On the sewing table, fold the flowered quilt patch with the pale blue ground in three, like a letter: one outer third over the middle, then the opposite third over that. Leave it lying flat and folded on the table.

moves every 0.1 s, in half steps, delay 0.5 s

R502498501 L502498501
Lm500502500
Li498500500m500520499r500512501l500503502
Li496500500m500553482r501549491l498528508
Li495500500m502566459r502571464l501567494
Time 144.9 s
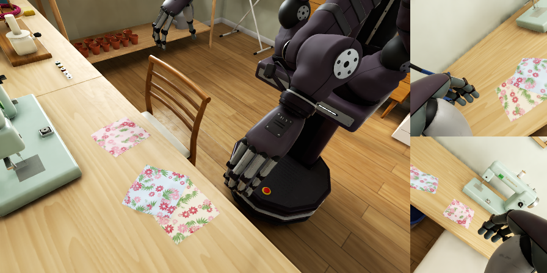C546 R485586445500600500425500434114t515476637i521609641m504609641r487610636l472611618e571486507 L533599325500600500575500566114t515524637i521391641m504391641r487390636l472389618e612495394

Li496500500m503551444r504561438l505576460
Lr502528448l507548439
Lr501507474
Lm500501494r501501492l502499481
Lr500501495l501499495
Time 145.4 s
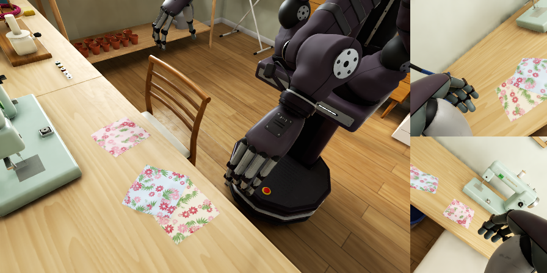C546 R485586445500600500425500434114t515476637i521609641m504609641r487610636l472611618e571486507 L533599325500600500575500566100t515525637i518391641m504429632r488423633l471406625e612495394

Rm500498500 Ll500499497
Ri498500500m500476498r500488501l500497502 Lr500500498
Ri496500500m501443479r501451491l498472508
Ri495500500m502433452r502429464l501433494
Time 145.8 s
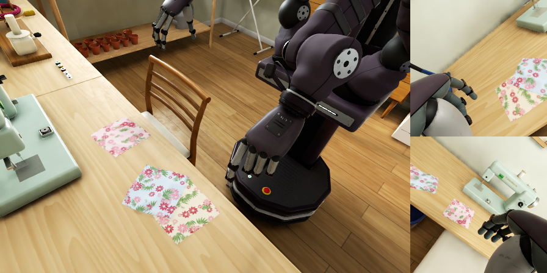C546 R485586445500600500425500434114t515476637i521609641m504609641r487610636l472611618e571486507 L533599325500600500575500567082t515525637i515391641m507465582r491468575l477469566e612495394

Ri496500500m502453446r504439438l505424460
Rm502481462r502472448l507452439
Rr502493471
Rm500499494r500500491l502502482
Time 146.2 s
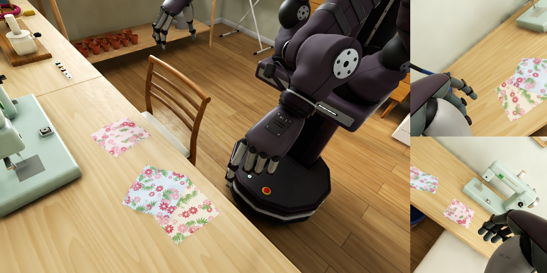C546 R485586445500600500425500434112t515476637i520609641m504595640r487603637l472609619e571486507 L533599325500600500575500566082t515525637i515391641m507465580r491468570l478468563e612495394

Rt500501500i500499500r500499496l501502494 Lt500499500i500501500
R503500493500498500500t500511502i500488500 L502500501t500489502i500512500
R501506483500496500500t500513502r500500499 L497504503t500487502
R499512467500492500500t500516502i500488500l500500499 L491508505t500484502i500512500
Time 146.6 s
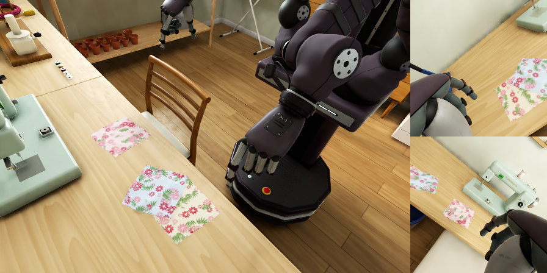C546 R485586445500600500425500434082t515475637i515609641m506535583r491533576l477529574e571486507 L533599325500600500575500566082t515525637i515391641m507465580r491468570l478468563e612495394

R494518452500490500500i500488500 L486514507500498500500i500512500
R492526436500486500500i500488500 L482518512i500512500
R490532420499482502500t500501498i500488495 L477522514501498503500t500499498i500512495
R488540404499478502500t500503497i500488487 L472526516501498503500t500497497i500512487
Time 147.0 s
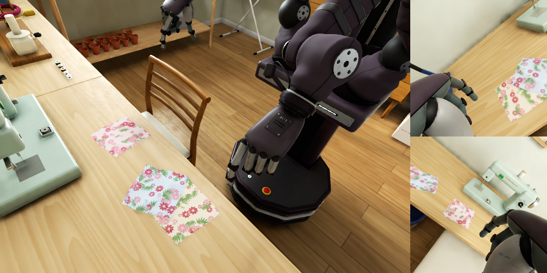C546 R485586445500600500426500433074t515480638i515602641m506535580r491532571l478532563e571486507 L533599325500600500575500566074t515520638i515398641m507465580r491468570l478468563e612495394

R487546391499476502500t500507496i500488483 L468532519501496503500t500492496i500512483
R486550379500474500500t500512489i500489487 L465536520t500488489i500511487
R485554375500472500500t500511485i500489494 L463538521502496501500t500489485i500511494
R484556372499470502500t499510486i500489499 L463540521502496501500t499491486i500511499
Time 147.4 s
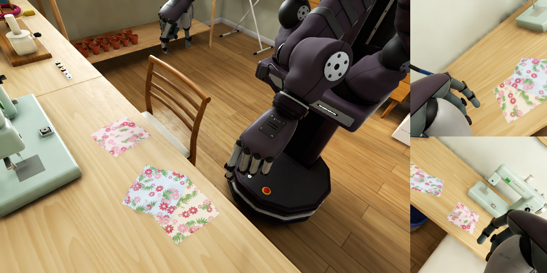C546 R483590435501600500431501428051t515494640i515585640m506535580r491532570l478532563e563487504 L530602327500600500574500567051t515506640i515415640m507465580r491468570l478468563e608497396

R484558372497470501500t500513492i500495500 L463540521501496503500t500488492i500505500
R482558371497470501500t500512496i500496500 L463540521501496503500t500488496i500504500
R482558371497470501500t501510499i500498500 L463540521t501489499i500502500
R482560371499470502500t500502499 L463542521501496503500t500498499
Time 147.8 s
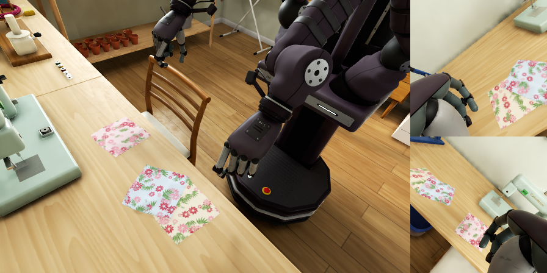C546 R481598417501600501441501419032t516505630i515570623m506535580r491532570l478532563e549493496 L524607330499600501573500568032t516494630i515430623m507465580r491468570l478468563e602501398

R484562372499470502500 L463542521t500501500
R484564374499472502500t500499500 L463542521501496503500t500501500
R485564375497472501500t500499500 L464542519t500498500
R484564378497472501500t500504500i501494498m500500499r500500498l500500499 L466544518502496501500t500496499i501505498m500499498r500500498l500500499
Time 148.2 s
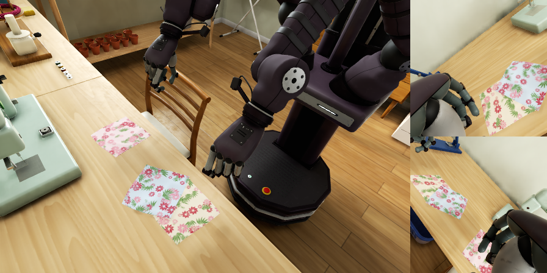C546 R478608397501600501455501411014t515519622i516563623m506535580r491532570l478532563e534502484 L518614333498600502571500570014t515481622i516437623m507465580r491468570l478468563e595507401

R486564384497472501500t500502500i500499500m500500501r501500500l499500500 L469544517502496501500t500499500i500501500m500499500r500500499l501500500
R485564392497474501500t500506499i501495498m500500499r500500498l500500499 L473542517502496501500t501495499i501505498m500500498r500499498l500500499
R487562401499476502500t500501500i499502501m500500501r500500501l500500501 L476540516499496502500t500499501i499498501m500500501r500500501l500500501
R490558416499480502500 L479536513
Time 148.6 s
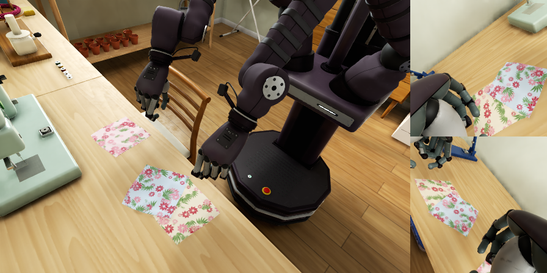C546 R475616379500600501468501405014t515519621i516562623m506535579r491532570l478532563e524514476 L513620336498600502570500571014t515481622i516438623m507465580r491468570l478468563e590511403

R492554427499482502500 L485532511499498502500
R494550441500484500500i500501500 L489528506502498501500t500501500i500499500
R498548454500486500500 L491524505502498501500
R498542469500488500500 L497520503
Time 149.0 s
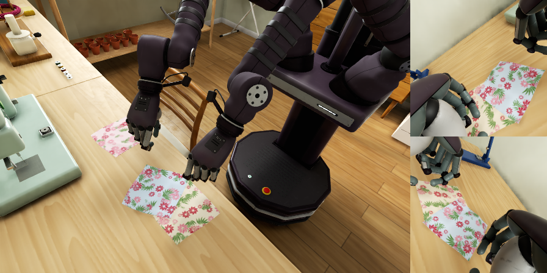C546 R472627361500600500483500401008t515523621i516559622m506535579r491532569l478532562e514533464 L507627339497600503569500573009t516477621i516441622m507465579r491468569l478468562e585518405

R500534480 L498516504
R500522489497494501500
R502512494 L502504501
hold
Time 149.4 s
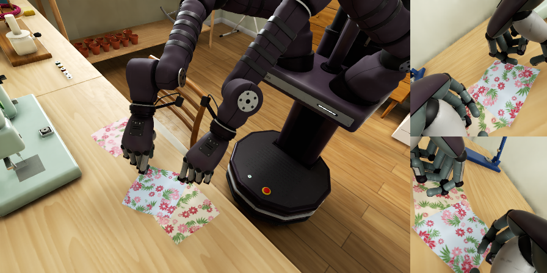C546 R470637348500600501494501400010t515523621i516561623m506534580r491532570l478532563e512552451 L504633340497600503568500574010t516477622i516439623m507465580r491468570l478468563e581524407

hold
hold
hold
hold
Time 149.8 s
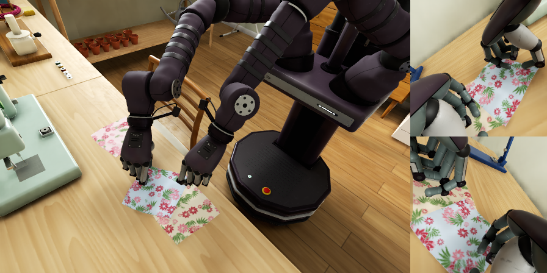C546 R470641346500600500498500400010t515523621i516562623m506535580r491532570l478532563e513558448 L504635341497600503567500574011t516477622i516439623m507465580r491468570l478468563e580525408

R504496502
L504496500
hold
hold
L502498501
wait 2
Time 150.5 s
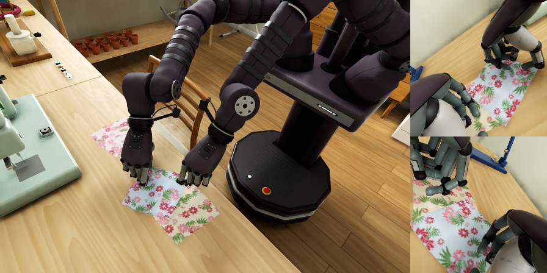C546 R470642346500600500499500400010t515523621i516562623m506535580r491532570l478532563e512558448 L504635341497600503567500574011t516477622i516439623m507465580r491468570l478468563e580526408

hold
R505506504502502501500
R506514507
R506518507
R504518506
R503514503
R502510501
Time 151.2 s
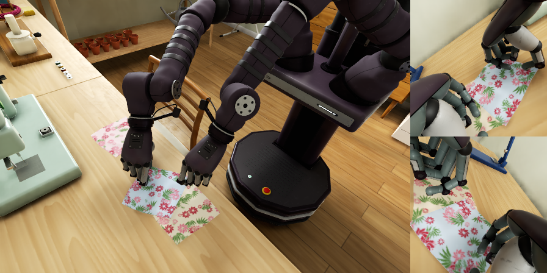C546 R470641346500600500499500400010t515523621i516562623m506535580r491532570l478532563e512558449 L504635341497600503567500574011t516477622i516439623m507465580r491468570l478468563e580525408

R502506501
hold
R502504510500506500500
R502504520500512500500
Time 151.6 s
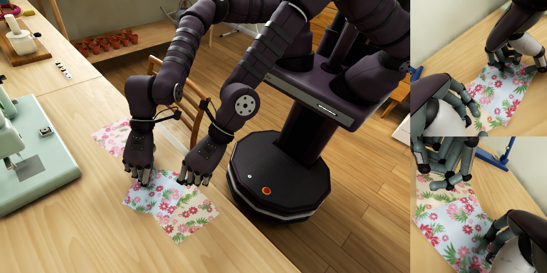C546 R471644347500600500498500400010t515523621i516562623m506535580r491532570l478532563e512558449 L504635341497600503567500574011t516477622i516439623m507465580r491468570l478468563e580525408

R500502537500522500500t501500501
R501502550500530500500
R499502560501536498500i500501502
R501504565501538498500t500499501i499501502
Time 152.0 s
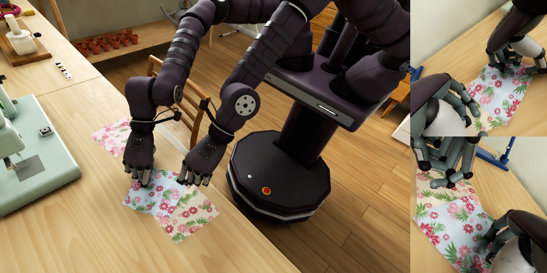C546 R470645347500600500498500400010t515523621i516561622m506535580r491532570l478532563e512559449 L504635341496600503567500574011t516477622i516439623m507465580r491468570l478468563e580525408

R499504569503540499500
R499504569502540501500t500498501
R497504564502536501500
R497502559500532500500
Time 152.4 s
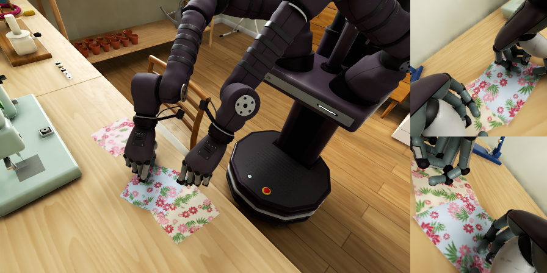C546 R470645351500600500486500401009t516523621i516561622m506535580r491532570l478532563e512553451 L504635341497600503567500574011t516477622i516439623m507465580r491468570l478468563e580525407

R497502549501526498500
R498504536503520499500
R499504523502512501500
Rt499499500
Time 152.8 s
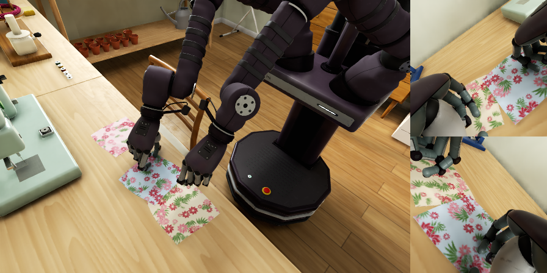C546 R470645361500600500466500406010t516523622i516562623m506535580r491532570l478532563e517538450 L504635341497600503567500574011t516477622i516439623m507465580r491468570l478468563e580525407

hold
hold
hold
Rt500499500 L502498501
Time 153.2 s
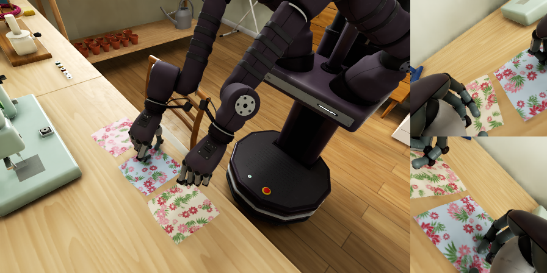C546 R470645367500600500454500411011t516522622i516562623m506535580r491532570l478532563e525529444 L504635341497600503567500574011t516477622i516439623m507465580r491468570l478468563e580525407

R504498502501500498500i500500501 L496500509499506502500
R506490500501498498500 L488500519499514502500
R507484503500494496500 L473504532500526500500
R506476507500492496500t500501500i499500500 L463508543500536500500
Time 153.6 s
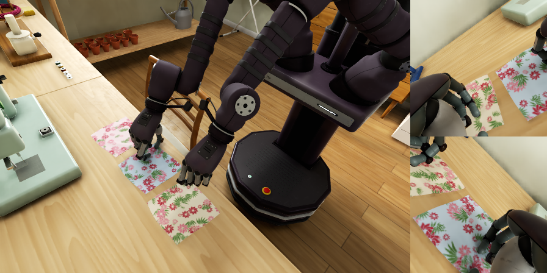C546 R469645368500600500452500412011t515522622i516562623m506535580r491532570l478532563e528527442 L504635341496600503567500574011t516477622i516439623m507465580r491468570l478468563e580525408

R506476516498490495500i500500499 L453512550500544500500
R509482521497488497500 L452514553500546500500
R511492526497488497500 L453518550499546502500
R511498524497490497500 L458522543501542503500
R509502519499492497500 L472526531501534503500
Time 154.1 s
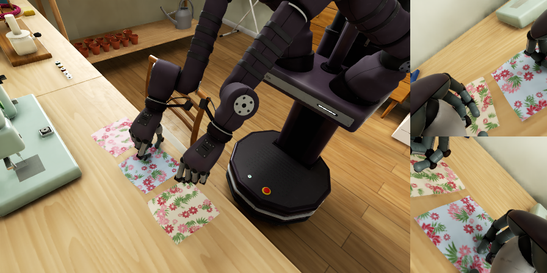C546 R470644368501600500454501411012t515521622i516562624m506535580r491532570l478532563e525527447 L501636344497600504573500568011t516477622i516439623m507465580r491468570l478468563e580525405

R507506514499494497500 L483524521501526503500
hold
hold
L499500502502504501500
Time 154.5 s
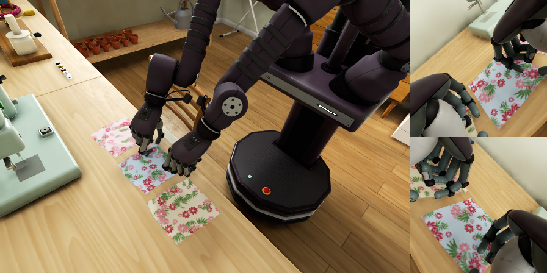C546 R471642371503600499458500409011t515522622i516562623m506535580r491532570l478532563e521527454 L494638351498600504586500551011t516477622i516439623m507465580r491468570l478468563e581526399

hold
hold
L503498499500500500500
L504500502
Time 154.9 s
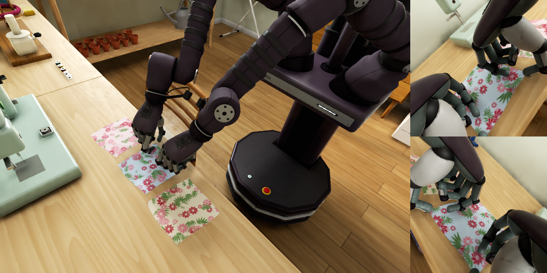C546 R472642374504600499462500408011t516522622i516562623m506535580r491532570l478532563e518528459 L490642355498600504593500536011t516477622i516439623m507465580r491468570l478468563e581528392

R503504499500496500500 L506506502
R503510499 L508514506498498499500
R502514501500496500500 L507516503
R502514501 L506514502500498500500
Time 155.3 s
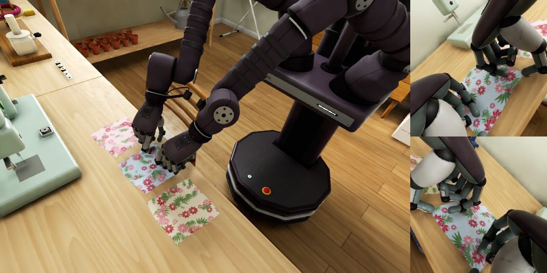C546 R472643374505600498462500407011t515522622i516562623m506535580r491532570l478532563e518529459 L490642355498600505594500534011t516477622i516439623m507465580r491468570l478468563e581529391

R502510501 L504510500
R503508499t501505500i501495500 L502508501t501495500i501505500
R500506496 L498504499
R499504491 L494504498
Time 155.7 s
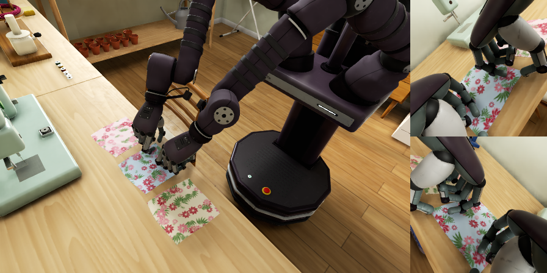C546 R472643373505600498463500407011t516522622i516562623m506535580r491532570l478532563e517530460 L491643355498600505594500535011t516477622i516439623m507465580r491468570l478468563e581529392

R498502488i500496500 L491504496i500504501
R498502488t500501500i500496501 L491502496i500504501
R498502488t500502500i500496501 L492502494t500499500i500504501
R498502490t500503500i500496501 L493502495t500497500i500504501
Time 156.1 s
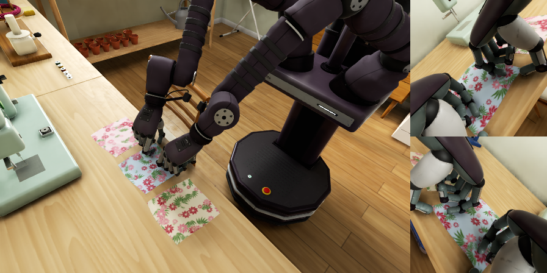C546 R472645374505600498464500407010t516523622i516561622m506535580r491532570l478532563e516531460 L491645356498600505594500535010t516477621i516439622m507465580r491468570l478468563e580530393

R499502491t500504500i500496501 L494502498t500496500i500504501
Ri500496501 L496502498t500496500i500504501
Rt500503500i500496501 Lt500496500i500504501
R503502499t501503500i500496501 L500500500i500504501
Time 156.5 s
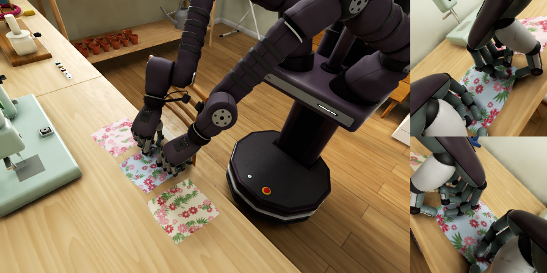C546 R471645372505600498464500407001t516527621i517553622m506534579r491532570l478532563e516533459 L489645355498600505593500535001t517472621i517447622m507465580r491468570l478468563e579532392

Rt501503500i501496501 Lt500496500i500504501
Rt501504500i501495501 Lt501496500i501504500
Rt500501499i500499499 L504502500t501496500
Rt500505498i500496498m500501498r500500498l500500498 Lt501496500
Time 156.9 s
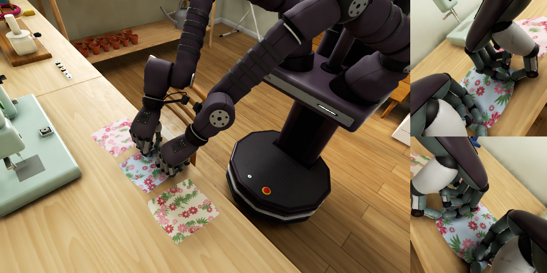C546 R470645370505600498464500407000t516531621i518548622m506534579r491532570l478532563e515534459 L488645355498600505593500536000t517469621i518452622m507465580r491468570l478468563e579532391

Rt501506497i501495497m500500496r500500496l500500497 Li500502500
Ri501495498
Rm500500496r500500496l500500497 Lt501495499
Rm500500496r500501496l500501497 Lt500495499
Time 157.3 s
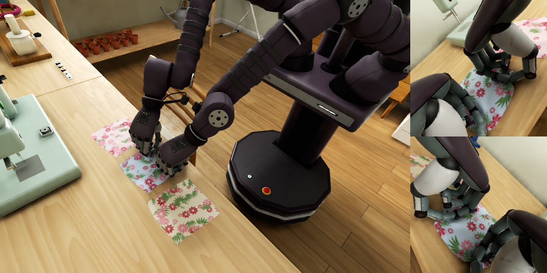C546 R470645370505600498464500407000t517532622i518546623m506534579r491532570l478532563e515534459 L487645354498600505593500536000t517466622i518456623m507465579r491468570l478468563e579532391

Rm500500496 Lt500503499i499491499
R504500502m500500496r500501497l500501497 L506502500t499513499i497480498
R504498502m500500496r500501497l500501497 L508498501t499516500i497478498
R504494502m500501497r500501497 L510492502t499517501i497482498
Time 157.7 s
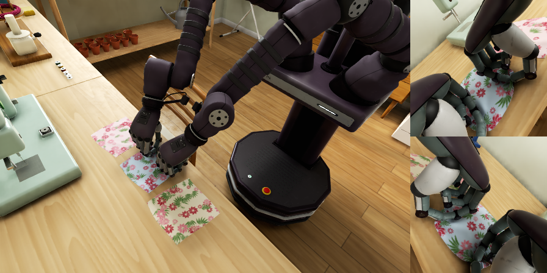C546 R470645370505600498464500407000t517532622i518546623m506535576r491532567l478532560e515534459 L487645354498600505593500535000t517466622i518456624m507465580r491468570l478468563e579532391

Rr500501498l500501498 L511488505t499510500i499495500
R502492501m500502499r500501499 L511488505t500498499i500503500l500500499
R500490500l499501499 L513488505t500491498i501508500m500500496r500499497l500500497
R500490500 L513488505t500497500i500504501m500500501r500499500l500500499
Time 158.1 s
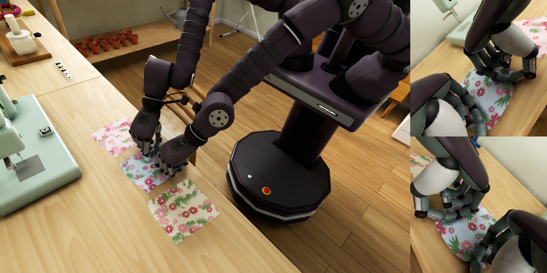C546 R470645370505600498464500407000t517532622i518546623m507535571r491533563l478533557e515534459 L488645354498600505594500535000t517468621i517448622m507465580r491468570l478468563e579532391

R500490500 L511490505t500500501i500500501m500500501r500500501l500500501
L509492504t500501501i500500501m500500501r500500501l500500501
R502494501 L508492501m500500501r500501501l500500501
Lt500500499i500503500m500500499r500500499l500500499
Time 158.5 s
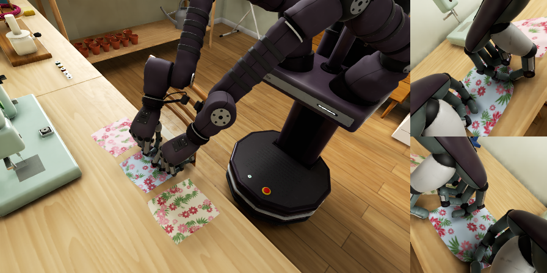C546 R471644370505600498464500407000t517532622i518546623m507536568r491535560l478534554e515533459 L489644355498600505593500535017t516481621i515435622m507465580r491468570l478468563e580530392

Lt500501500i500500501m500500501r500500501l500500501
L504498502501500498500t500498499i500502499m500500499r500500499l500500499
Lt500499500i500500501m500500501r500500501l500500501
Li500501500
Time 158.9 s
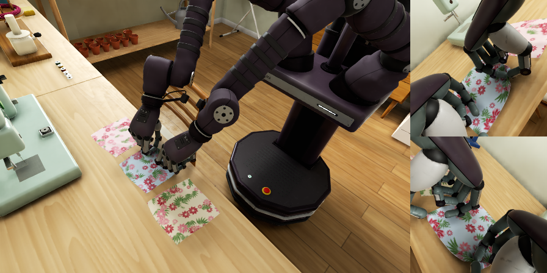C546 R470643370505600498464500407000t517532622i518546623m507537568r491535560l477535554e515533460 L490643356498600505594500535013t516479622i516437622m507465580r491468570l478468562e581529392

Li500500501
L502500501
L503506503499500502500
L502514505i500500499
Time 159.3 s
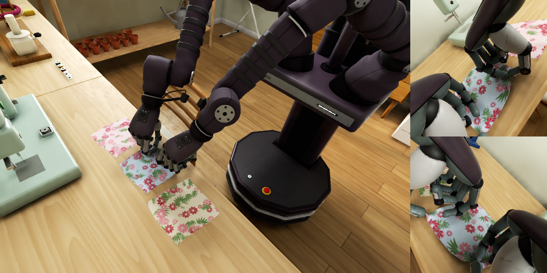C546 R470643370505600498464500407000t517532622i518546623m507537568r491535560l477535554e515533460 L491642356499600505593500535011t516478621i516439622m507465579r491468570l478468562e581528392

L502516505
L503514503
L502510501
L503508499t501496500i501505500
L498504499
